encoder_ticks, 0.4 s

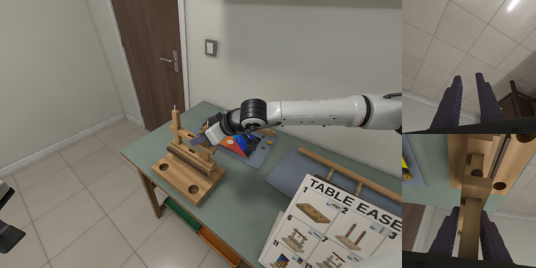R joints 91 57 -103 111 -121 39 -141, 579 -171 977, 61 36 -71, -50 86 0, 31. L joints 114 58 -112 135 -103 97 -35, 386 307 1013, 27 36 -89, -92 36 -13, 24. Torso joints 401. Base. Head -20 40. Camera 150 -29 1380, 72 -26 -64, -34 -94 0
3083,2695,872,3311,670,2492,449,31,3344,2710,777,3587,876,3149,1647,24,401,0,0,2048,1820,2503

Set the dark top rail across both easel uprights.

3083,2695,871,3310,670,2493,450,42,3344,2710,777,3587,876,3149,1647,23,401,0,0,2048,1822,2503
